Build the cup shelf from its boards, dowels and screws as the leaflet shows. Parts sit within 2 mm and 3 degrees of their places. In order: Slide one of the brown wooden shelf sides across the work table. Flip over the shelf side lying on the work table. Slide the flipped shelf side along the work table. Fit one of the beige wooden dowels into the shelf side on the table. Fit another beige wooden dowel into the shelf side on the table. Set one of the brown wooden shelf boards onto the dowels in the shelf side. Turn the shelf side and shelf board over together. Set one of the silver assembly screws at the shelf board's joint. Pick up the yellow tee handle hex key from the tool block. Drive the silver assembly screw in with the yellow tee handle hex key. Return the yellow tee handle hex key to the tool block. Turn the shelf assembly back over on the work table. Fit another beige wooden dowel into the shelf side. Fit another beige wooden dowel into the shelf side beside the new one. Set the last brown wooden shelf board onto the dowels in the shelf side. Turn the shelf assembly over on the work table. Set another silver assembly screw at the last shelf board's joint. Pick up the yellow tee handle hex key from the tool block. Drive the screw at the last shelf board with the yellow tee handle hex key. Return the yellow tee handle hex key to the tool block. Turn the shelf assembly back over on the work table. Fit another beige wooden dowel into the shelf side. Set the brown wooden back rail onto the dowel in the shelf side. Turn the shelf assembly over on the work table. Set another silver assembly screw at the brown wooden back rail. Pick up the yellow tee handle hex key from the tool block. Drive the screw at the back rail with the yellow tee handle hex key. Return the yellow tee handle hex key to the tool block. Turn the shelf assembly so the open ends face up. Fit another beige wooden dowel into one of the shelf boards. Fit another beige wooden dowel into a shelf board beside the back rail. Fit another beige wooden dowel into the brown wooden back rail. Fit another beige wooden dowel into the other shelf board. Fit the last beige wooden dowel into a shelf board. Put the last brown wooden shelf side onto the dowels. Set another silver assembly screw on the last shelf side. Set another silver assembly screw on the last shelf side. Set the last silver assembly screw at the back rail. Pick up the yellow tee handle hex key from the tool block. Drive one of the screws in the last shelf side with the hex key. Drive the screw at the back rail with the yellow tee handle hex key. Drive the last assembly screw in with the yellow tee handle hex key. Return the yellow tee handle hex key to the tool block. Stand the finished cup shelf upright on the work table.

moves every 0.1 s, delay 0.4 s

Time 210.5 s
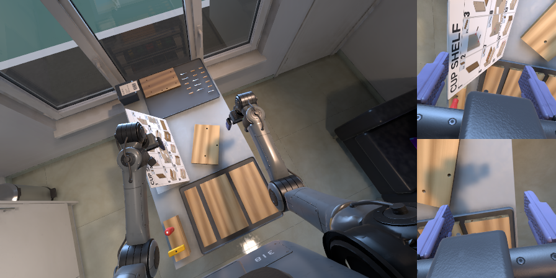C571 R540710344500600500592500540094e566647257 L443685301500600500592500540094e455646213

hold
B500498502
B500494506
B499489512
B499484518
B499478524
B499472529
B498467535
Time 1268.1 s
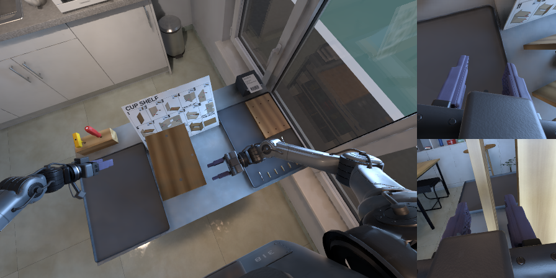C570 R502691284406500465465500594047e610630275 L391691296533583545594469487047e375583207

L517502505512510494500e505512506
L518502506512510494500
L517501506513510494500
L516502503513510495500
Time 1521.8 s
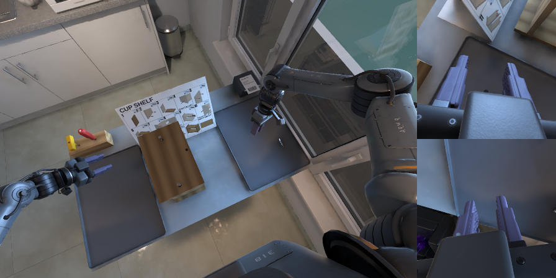C571 R560708330492593464574530560027e601596310 L393692291545574550568508427048e379604190

R542520497500506489500 L489508500490488499500
R543520497500506489500 L490508501490488499500
R540521496500505490500 L489508501490487499500
R531522497500504492500 L489507501490487500500
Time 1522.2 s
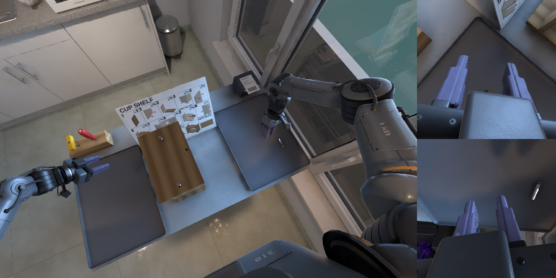C571 R578720330504593462585517550027e598602309 L387696290537581545581496442048e380605194

R520522498500502495500 L491508499489487500500
R509518499501501498500e481516495 L490507500489487500500
R502513501 L491506500490486501500
R501508502 L493506500491486501500
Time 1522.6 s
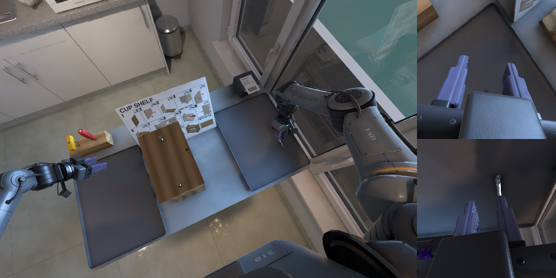C571 R597729328515591461591503542027e595609306 L382700291530587539591486460048e381606199

R500505500 L493506499491487501500
R500502500 L493505500490487502500
L494504500490486502500
L495504499491486502500
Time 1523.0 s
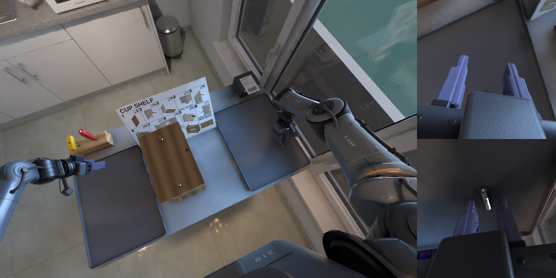C571 R600737328517591461592500540027e586618304 L379703291522593530597482483048e383608205

L495503498491486502500
L496502499491486503500
L496501499491486503500
L497500499491487503500
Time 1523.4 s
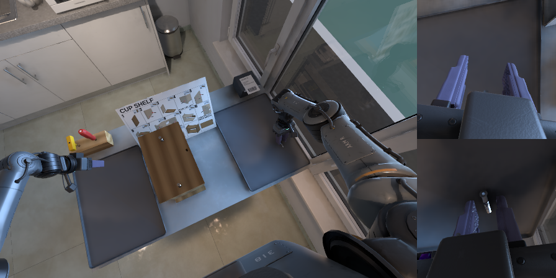C571 R600738328517591462591500540027e584620303 L376705290515597520598484506048e385608211

L498500499492488503500
L499500499495491503500
L499500499497494502500
L499500499498497501500
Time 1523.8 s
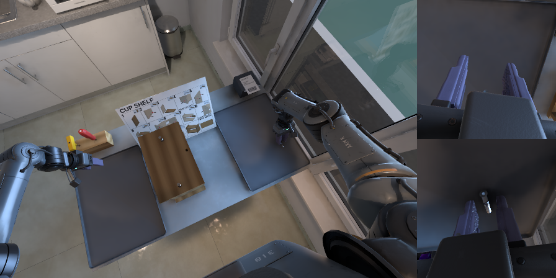C571 R600738328517591462591500540027e584620303 L374706290508599509595490529048e388609218

L500500500
hold
hold
hold
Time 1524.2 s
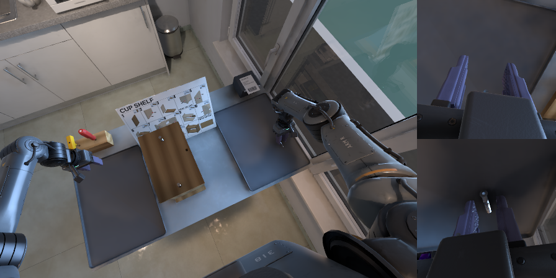C571 R600738328517591462591500540027e584620303 L373706289504600503591496541048e391609223

hold
R500501500
R500502499e498503500
R500503498
R500503499
R500502499
